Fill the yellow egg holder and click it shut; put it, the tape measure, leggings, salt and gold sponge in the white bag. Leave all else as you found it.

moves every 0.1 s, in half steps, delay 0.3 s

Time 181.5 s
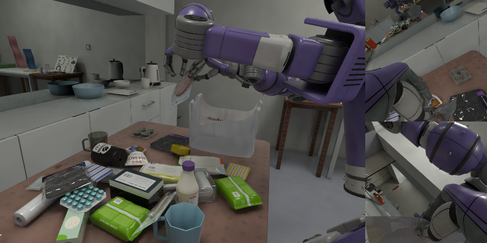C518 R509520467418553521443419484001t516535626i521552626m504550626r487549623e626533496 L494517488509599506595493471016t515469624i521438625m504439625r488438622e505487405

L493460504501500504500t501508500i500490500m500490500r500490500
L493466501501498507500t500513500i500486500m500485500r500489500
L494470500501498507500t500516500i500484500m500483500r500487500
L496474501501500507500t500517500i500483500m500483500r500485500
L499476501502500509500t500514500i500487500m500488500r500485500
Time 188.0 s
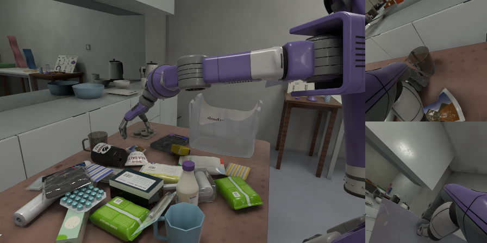C518 R638511557454564562462423551000t517536625i521552626m504548626r488546621e735497479 L452583481512599511597486518086t515504625i521403625m504403625r488402622e507512416

L502534493500504503500i500501500m500501500
L503566486498508507500t500497500i500502500r500502500
L501578486498506507500t501488502i499507501m500504500
L498566491500504506500t500499500i500501500m500501500
L496554496t500491501i500506501m500503500
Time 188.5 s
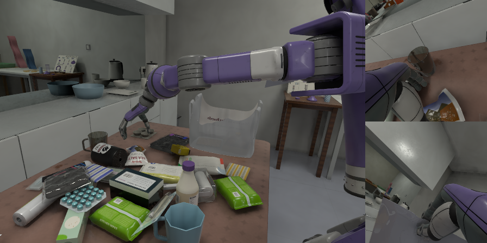C518 R638511557454564562462423551000t517536625i521552626m504548626r488546621e735497479 L453588480511599510598488516086t515504625i521403625m504404625r488402622e507515415

L496544496t500504499i500497500m500499500
L496534498t500504499i500497499
L497528497
L499516499
L499506499
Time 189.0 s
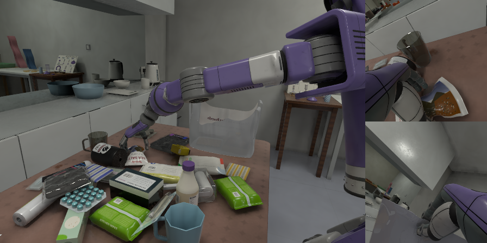C518 R638511557454564562462423551000t517536625i521552626m504548626r488546621e735497479 L452603478508599509599491514076t515498625i521407626m504406625r488404622e510522418

hold
Lt500498500i500504500m500503500r500502500
Lt500492500i500510500m500508500r500508500
Lt500489500i500513500m500512500r500511500
Lt500489500i500513500m500512500r500511500
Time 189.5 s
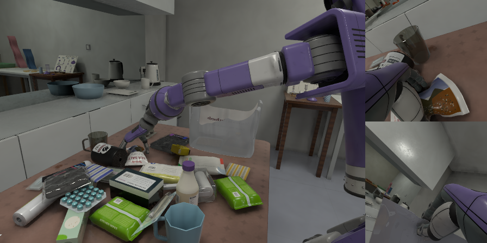C518 R638511557454564562462423551000t517536625i521552626m504548626r488546621e735497479 L451606477508599510599491514080t515501625i521406625m504406625r488404622e511524419

Lt500490500i500513500m500512500r500512500
Lt500490500i500505500m500511500r500512500
Lt500491500i500505500m500505500r500505500
Lt500497500r500506500
Lt501483496i500512498m500506498r500508499
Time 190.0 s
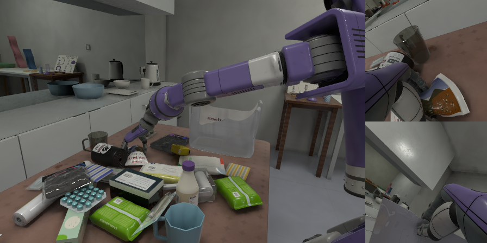C518 R637511557454564562462423551000t517536625i521552626m504548626r488546621e735497479 L451606477508599510599491514049t515486625i521424625m504422626r488420622e511524419

Lt502469492i499520496m500511497r500509499
L501500501t503466489i499521494m501513496r500508499
Lt503471490i500519495m501512497r500508500
Lt502476491i500518495m500512497r500509500
Lm500511497r500509499
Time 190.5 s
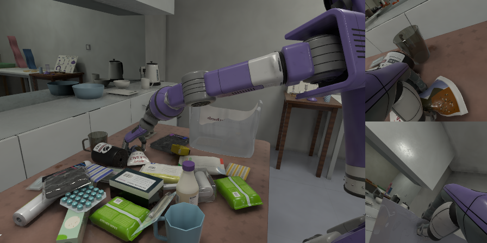C518 R637511557454564562462423551000t517536625i521552626m504548626r488546621e735497479 L451606477508599510599491514025t516471623i520433624m504429625r488428622e511524419

Lt501479491i500517494m500511497r500508497
Lt501478491i500517494m501511497r500508497
Lt501478491i500517494m501511497
Lt501477491i499517494m500510497r500505499
Lt501476490i499518494m500511497
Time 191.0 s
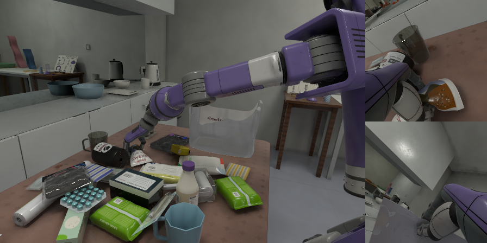C518 R637511557454564562462423551000t517536625i521552626m504548626r488546621e735497479 L451606478508599510599491514010t517463621i521440624m504437624r487435622e511524419

L500496500m500511496r501505498
L500494500t501475489i500519493
Lm501511495
Lt502474488i498519492
Lm500511496
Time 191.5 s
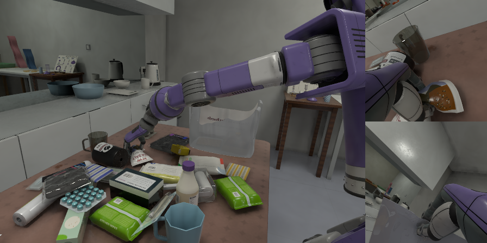C518 R637511557454564562462423551000t517536625i521552626m504548626r488546621e735497479 L451606478508599510599491514007t518463622i521442625m504440625r488436621e511524419

Lt502473488
hold
Li503519492m501510496
L500484500
L500468500t502473488e489476488
